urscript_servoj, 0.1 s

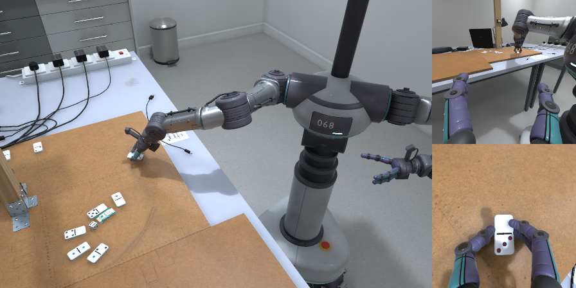R joints 103 11 -69 80 66 -33 87, 284 -564 14, -2 -60 -80, -98 -15 14, 19, tips 0 -17 96, 8 11 96, -8 16 97. L joints 112 94 54 141 -6 -26 -14, 240 114 117, 27 -96 -7, -96 -26 -9, 83, tips 0 50 96, 8 -49 97, -8 -49 97. Torso joints 151. Camera 967 -63 726, -73 -24 -64, -31 95 -1
servoj([1.7988, 0.1908, -1.2059, 1.4012, 1.1454, -0.5815, 1.5254]) # right
rq_move(196) # right
set_thumb([0.000, -0.017, 0.096]) # right
set_index([0.008, 0.011, 0.096]) # right
set_middle([-0.008, 0.016, 0.097]) # right
servoj([1.9505, 1.6445, 0.9435, 2.4653, -0.0990, -0.4548, -0.2501]) # left
rq_move(0) # left
set_thumb([0.000, 0.050, 0.096]) # left
set_index([0.008, -0.049, 0.097]) # left
set_middle([-0.008, -0.049, 0.097]) # left
set_torso([0.151])

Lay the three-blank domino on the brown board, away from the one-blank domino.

rq_move(192) # right
set_thumb([0.000, -0.018, 0.096]) # right
set_index([0.008, 0.012, 0.096]) # right
set_middle([-0.008, 0.017, 0.097]) # right
